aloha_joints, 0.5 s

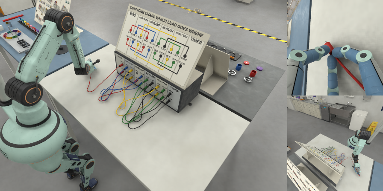R joints -13 41 128 150 54 0, 484 227 14, 62 57 -54, -40 -37 -84, 8, tips 0 -20 147, 8 -2 141, -8 -2 141. Torso joints 280. Base. Camera -142 -852 925, 52 46 -72, 66 -75 0
[-0.225, 0.723, 2.236, 2.617, 0.937, -0.001, 0.06, 0.000, -0.020, 0.147, 0.008, -0.002, 0.141, -0.008, -0.002, 0.141, 0.280, 0.000, 0.000, 0.000]

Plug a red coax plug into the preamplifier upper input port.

[-0.147, 0.567, 2.308, 2.563, 0.866, 0.044, 0.06, 0.000, -0.020, 0.147, -0.008, -0.003, 0.132, 0.008, -0.004, 0.131, 0.280, 0.000, 0.000, 0.000]
